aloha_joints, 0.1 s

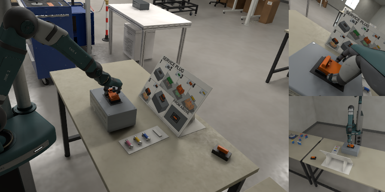R joints -86 23 115 1 20, 76 562 137, -20 11 -97, 35 94 4, 24, tips 17 19 124, 18 71 125, 6 45 63. Torso joints 608. Base. Camera 830 -169 816, -51 67 -54, 76 65 9
[-1.497, 0.395, 2.015, 0.018, 0.352, 0.25, 0.017, 0.019, 0.124, 0.018, 0.071, 0.125, 0.006, 0.045, 0.063, 0.608, 0.000, 0.000, 0.000]

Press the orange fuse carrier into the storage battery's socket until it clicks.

[-1.500, 0.390, 2.017, 0.023, 0.351, 0.10, 0.019, 0.056, 0.111, 0.020, 0.035, 0.111, 0.006, 0.045, 0.063, 0.608, 0.000, 0.000, 0.000]
